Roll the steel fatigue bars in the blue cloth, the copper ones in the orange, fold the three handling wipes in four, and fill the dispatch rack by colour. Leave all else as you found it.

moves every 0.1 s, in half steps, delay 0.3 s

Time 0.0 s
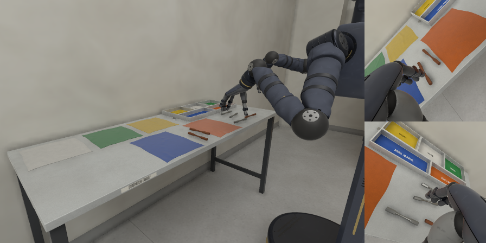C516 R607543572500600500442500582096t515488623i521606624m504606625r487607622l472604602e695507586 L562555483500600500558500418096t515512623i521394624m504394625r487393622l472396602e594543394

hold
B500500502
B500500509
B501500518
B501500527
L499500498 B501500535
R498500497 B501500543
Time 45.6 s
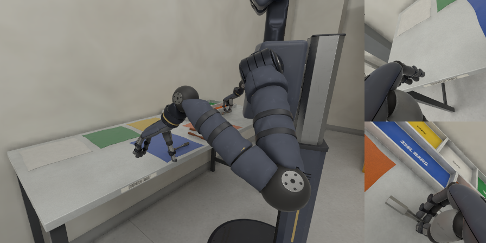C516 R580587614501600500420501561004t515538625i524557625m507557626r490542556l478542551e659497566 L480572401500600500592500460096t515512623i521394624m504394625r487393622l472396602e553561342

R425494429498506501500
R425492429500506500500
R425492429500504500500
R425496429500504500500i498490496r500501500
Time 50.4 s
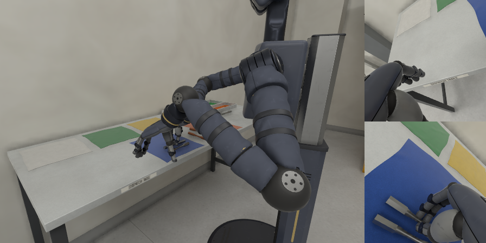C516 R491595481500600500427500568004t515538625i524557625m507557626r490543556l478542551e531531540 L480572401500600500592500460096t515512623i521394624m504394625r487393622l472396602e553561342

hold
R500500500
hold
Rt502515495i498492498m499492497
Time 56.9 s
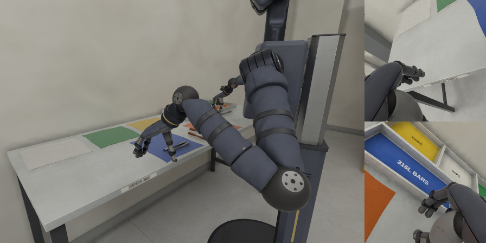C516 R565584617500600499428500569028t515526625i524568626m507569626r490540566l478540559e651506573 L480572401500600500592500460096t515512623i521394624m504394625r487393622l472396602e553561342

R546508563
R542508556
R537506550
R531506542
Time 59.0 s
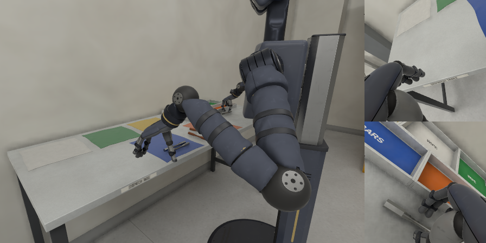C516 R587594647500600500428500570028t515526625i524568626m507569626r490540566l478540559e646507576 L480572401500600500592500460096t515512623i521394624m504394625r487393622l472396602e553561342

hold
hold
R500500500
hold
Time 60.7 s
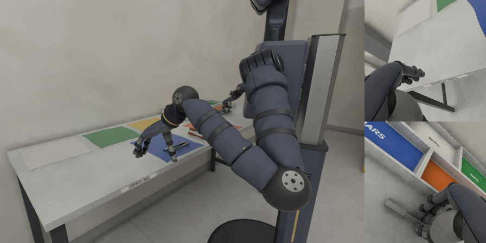C516 R587597647500600500428500570005t515536624i524556625m506557626r490540566l479539559e645507577 L480572401500600500592500460096t515512623i521394624m504394625r487393622l472396602e553561342

Rr500500497l500500498
Rr500500497l500500498
hold
Rr500501497l500501498
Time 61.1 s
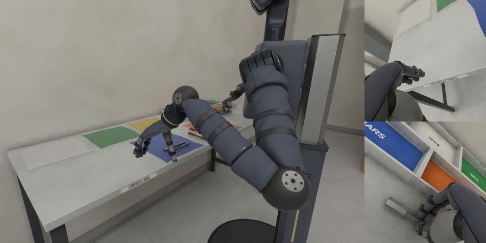C516 R587597647500600500428500570004t515537624i523556626m506556625r490540562l479540556e645507577 L480572401500600500592500460096t515512623i521394624m504394625r487393622l472396602e553561342

hold
hold
R499492498r499501498l500501498
R500484497
R502478496e516502488
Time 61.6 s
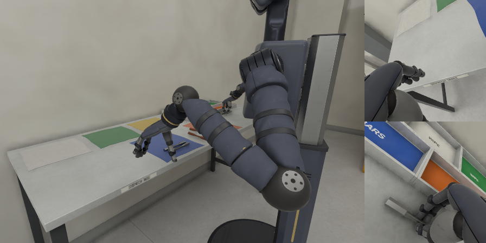C516 R587597647500600500428500570004t515537624i523556626m506556625r491541558l479541553e645507577 L480572401500600500592500460096t515512623i521394624m504394625r487393622l472396602e553561342

R501476494t501516494r500502499
R499478496
R498482494
R496484488
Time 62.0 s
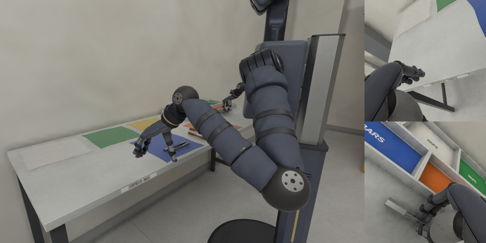C516 R587594647500600500428500570004t515537624i523556626m506556625r490541556l478541551e647507576 L480572401500600500592500460096t515512623i521394624m504394625r487393622l472396602e553561342

R490486483
R481488474
R473490463
R464490452
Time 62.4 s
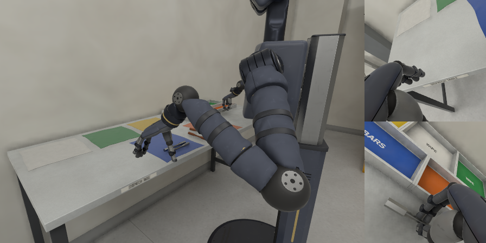C516 R586590645500600500428500570004t515537624i523556626m506556625r490543556l478541551e649507574 L480572401500600500592500460096t515512623i521394624m504394625r487393622l472396602e553561342

R458488444
R451490437
R444490432e503506500
R440490425498498501500
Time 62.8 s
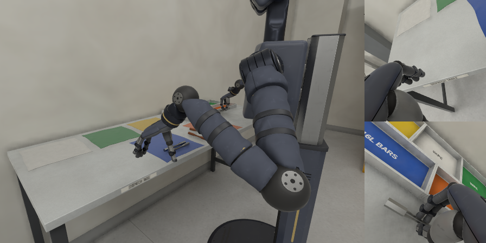C516 R580588636500600500428500570004t515537624i523556626m506556625r490543556l478541551e651505573 L480572401500600500592500460096t515512623i521394624m504394625r487393622l472396602e553561342

R437490422
R434492417
R430490415
R430492412
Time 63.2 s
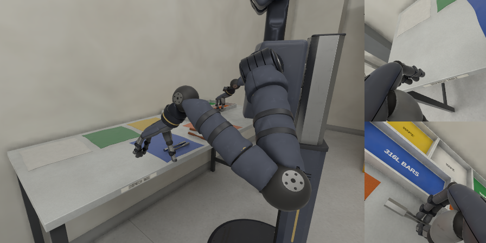C516 R568586621500600500428500569004t514537624i523556626m506556625r490543556l478541551e652505572 L480572401500600500592500460096t515512623i521394624m504394625r487393622l472396602e553561342

R429494411
R429496411
R432496411500498500500
R436496413
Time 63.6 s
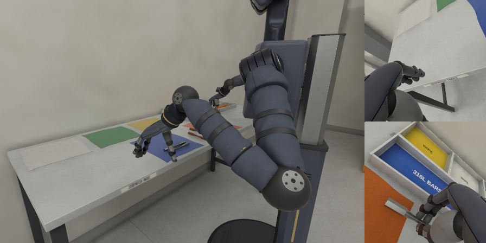C516 R553585602500600500428500569004t514537624i523556626m506556625r490543556l478541551e646506576 L480572401500600500592500460096t515512623i521394624m504394625r487393622l472396602e553561342

R438496416
R442496421
R445498426
R451498427e411506518
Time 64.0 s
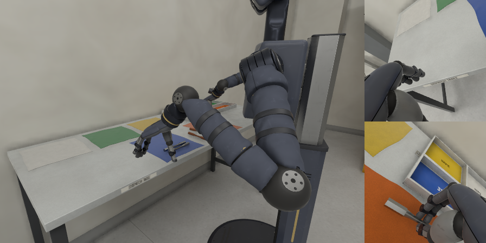C516 R538584583500600500427500568004t514537624i523556626m506556625r490543556l478541551e633508583 L480572401500600500592500460096t515512623i521394624m504394625r487393622l472396602e553561342

R454498427e407504512
R452498428e406508507
R451500424e398510500
R452500418e394510494
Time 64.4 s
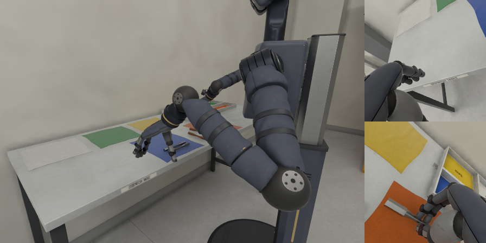C516 R527583566500600500427500568004t514537624i523556626m506556625r490543556l478541551e614510588 L480572401500600500592500460096t515512623i521394624m504394625r487393622l472396602e553561342

R453502416
R451502414
R453502413500498500500
R455502412e397516462
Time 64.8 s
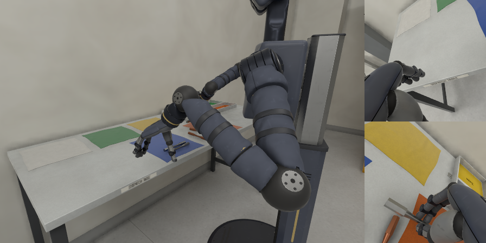C516 R516584549500600500427500568004t514537624i523556626m506556625r490543556l478541551e592512588 L480572401500600500592500460096t515512623i521394624m504394625r487393622l472396602e553561342

R454502414e400510455
R455502416e406514447
R458502416e416520443
R459504418e422520438
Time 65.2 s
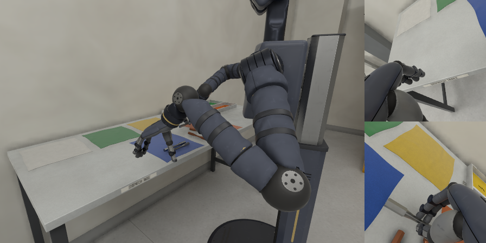C516 R506584530500600500427500568004t514537624i523556626m506556625r490543556l478541551e569516582 L480572401500600500592500460096t515512623i521394624m504394625r487393622l472396602e553561342

R463504423e432514441
R464504427e440516440
R467504432e448512444
R472506439
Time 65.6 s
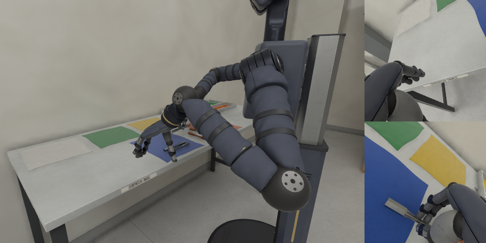C516 R497585512500600500427500568004t514537624i523556626m506556625r490543556l478541551e550520569 L480572401500600500592500460096t515512623i521394624m504394625r487393622l472396602e553561342

R476506443
R480506450
R484504457
R488506464
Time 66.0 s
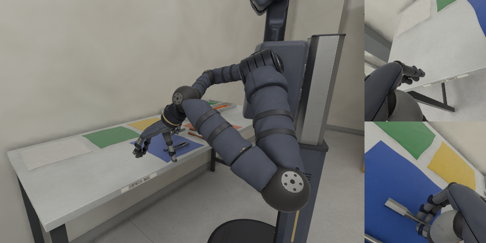C516 R490587498500600500427500568004t514537624i523556626m506556625r490543556l478541551e538523556 L480572401500600500592500460096t515512623i521394624m504394625r487393622l472396602e553561342

R491508472
R495512479
R497518485e494506485
R499522488e496506488
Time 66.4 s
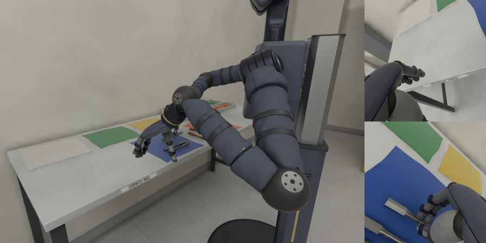C516 R487588489500600500427500568004t514537624i523556626m506556625r490543556l478541551e533526547 L480572401500600500592500460096t515512623i521394624m504394625r487393622l472396602e553561342

R500522493e498510491
R501514494
hold
hold
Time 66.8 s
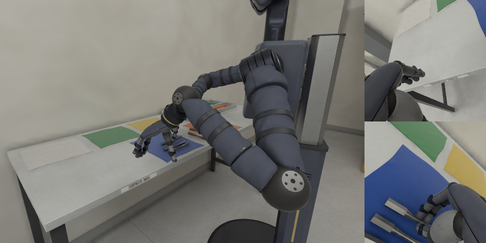C516 R486592486500600500427500568004t514537624i523556626m506556625r490543556l478541551e531527544 L480572401500600500592500460096t515512623i521394624m504394625r487393622l472396602e553561342

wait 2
R501502502
R500506500
R500510500
R500510500
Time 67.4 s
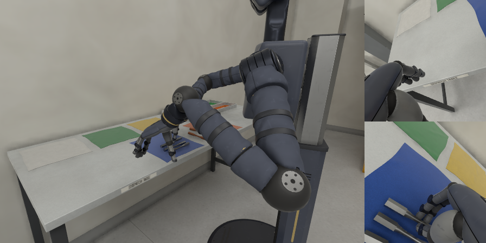C516 R486594485500600500427500568004t514537624i523556626m506556625r490543556l478541551e531529543 L480572401500600500592500460096t515512623i521394624m504394625r487393622l472396602e553561342

R501510502
R500508500
hold
R502500499
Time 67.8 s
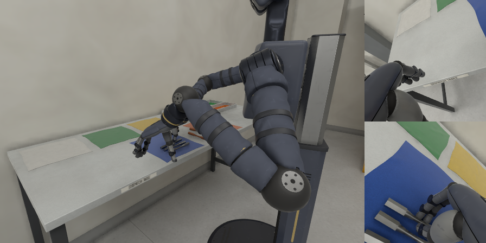C516 R486596486500600500426500568004t514537624i523556626m506556625r490543556l478541551e532530543 L480572401500600500592500460096t515512623i521394624m504394625r487393622l472396602e553561342

hold
hold
Rt501512496i499493497m500494497
Rt500504499i500498499m500498499
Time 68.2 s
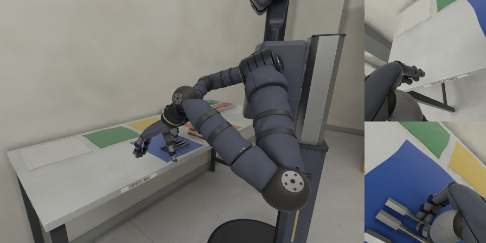C516 R486597485500600500426500568004t514537624i523556626m506556625r490543556l478541551e532530542 L480572401500600500592500460096t515512623i521394624m504394625r487393622l472396602e553561342

R498500501t500499500i500501500m500501500
Rt500498500i500502500m500502500
Rt500497500i500503500m500503500
Ri500503500m500503500
Ri500503500
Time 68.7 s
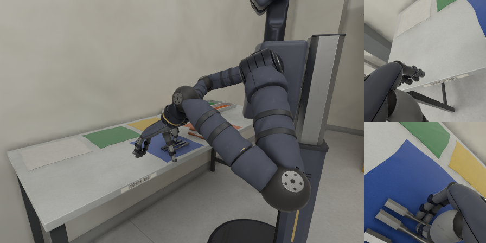C516 R486597486500600500427500568006t514536624i524557626m507557626r490543556l478541551e532530542 L480572401500600500592500460096t515512623i521394624m504394625r487393622l472396602e553561342

Rr500499502l500499504
Rr500498506l500499503
R501500502t501499500r500498505l501498506
Rr500497504l501499504
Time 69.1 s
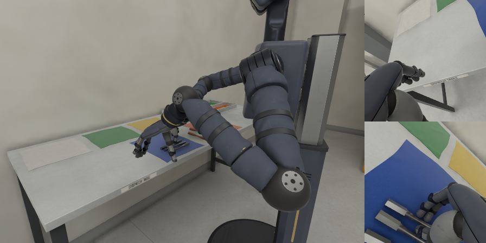C516 R486597486500600500427500568012t514533624i524560626m506561626r490543556l478541551e532530542 L480572401500600500592500460096t515512623i521394624m504394625r487393622l472396602e553561342

Rr500498503l500500503
R498500501r500499503l500500502
hold
hold
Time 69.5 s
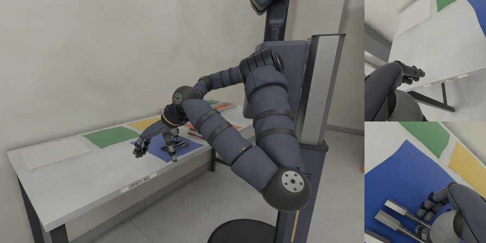C516 R486597486500600500427500568013t515533624i524561625m506561626r490540561l479539557e532530543 L480572401500600500592500460096t515512623i521394624m504394625r487393622l472396602e553561342

Rr500501501l501500501
Rr500501501
Rr500501501
hold
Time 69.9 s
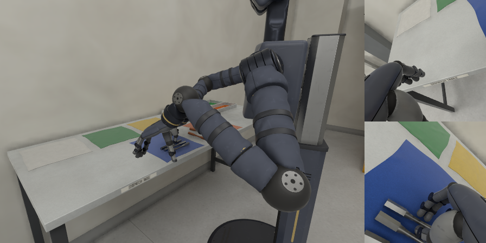C516 R486597486500600500427500568014t515533624i524561625m506561626r490539564l478539559e532530543 L480572401500600500592500460096t515512623i521394624m504394625r487393622l472396602e553561342

R500490500r500500501
R500480500
R500472500
R503472500
